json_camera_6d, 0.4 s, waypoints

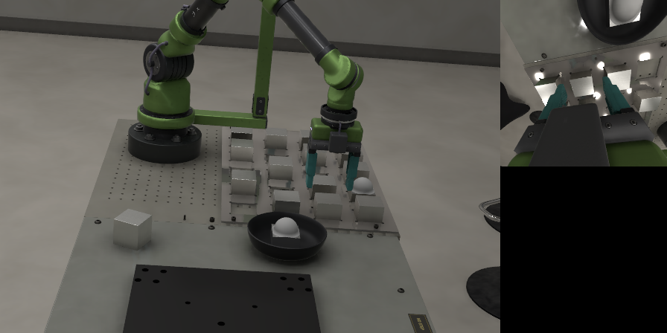R 156 29 1639, -8 92 39, -100 -7 -6, 68. Camera 733, 8 -92 -39
{"arm": {"position": [0.156, 0.029, 1.639], "rotation": [0.026, 0.389, -0.921, -0.996, -0.068, -0.057], "gripper": 0.068}}

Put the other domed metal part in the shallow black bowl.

{"arm": {"position": [0.243, 0.000, 1.755], "rotation": [0.027, 0.391, -0.920, -0.996, -0.066, -0.058], "gripper": 0.068}}
